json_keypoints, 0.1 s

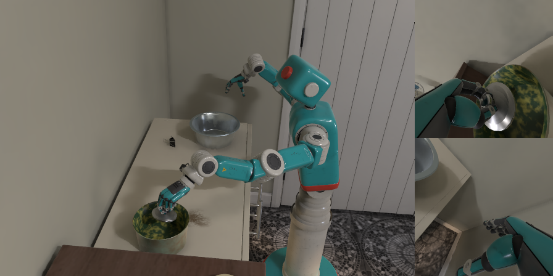R 338 -290 108, 0 0 -100, 94 -34 0, 63, tips 10 -8 81, 14 69 82, 3 70 83, -8 70 80, -19 69 68. L 486 462 102, 20 17 -97, -76 -59 -26, 4, tips 12 -22 81, 16 -39 82, 5 -35 81, -7 -28 37, -15 -27 33. Camera 295 1243 812, 9 -85 -52, -99 -11 1
{"right": {"points": [338.0, -290.6, 227.7, 299.1, -276.2, 107.6, 377.5, -304.5, 107.7], "thumb": [9.8, -7.6, 81.3], "index": [13.9, 69.4, 82.1], "middle": [2.6, 69.9, 82.7], "ring": [-8.3, 70.1, 80.3], "little": [-18.6, 68.7, 67.6]}, "left": {"points": [462.2, 441.8, 217.7, 476.9, 454.4, 98.7, 495.3, 468.8, 105.0], "thumb": [11.6, -22.4, 81.1], "index": [16.4, -38.6, 82.0], "middle": [4.8, -34.5, 81.3], "ring": [-7.1, -28.5, 37.1], "little": [-14.6, -27.2, 33.3]}}

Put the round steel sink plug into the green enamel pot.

{"right": {"points": [338.1, -290.4, 227.6, 299.1, -276.0, 107.5, 377.6, -304.3, 107.7]}, "left": {"points": [461.8, 441.8, 208.5, 478.1, 454.6, 89.9, 493.3, 466.5, 95.0], "thumb": [7.2, -41.5, 72.1], "index": [13.5, -28.2, 77.8], "middle": [2.7, -25.3, 75.7], "ring": [-7.3, -28.6, 37.1], "little": [-14.4, -27.2, 33.2]}}
